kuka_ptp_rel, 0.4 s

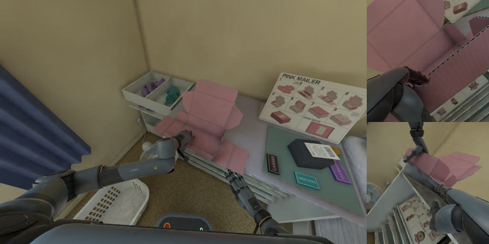R joints -39 69 -35 129 90 27 -55, 286 -235 680, 46 20 -87, 80 33 50, 48, tips 28 82 93, 33 143 96, 6 150 105, -22 144 97. L joints 26 43 -67 115 -2 -52 60, 493 5 765, 19 -10 -98, -86 47 -22, 96, tips 17 13 122, 29 -107 123, 6 -107 125, -18 -107 121. Torso joints 608. Base. Head 3 48. Camera 125 5 1362, 67 3 -74, 5 -100 0

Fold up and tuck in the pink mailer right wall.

R: PTP_REL {A1 -2.61, A2 5.74, A3 3.26, A4 3.51, A5 -0.14, A6 0.20, A7 3.05}
R: GRIP(48.0)
L: GRIP(88.5)
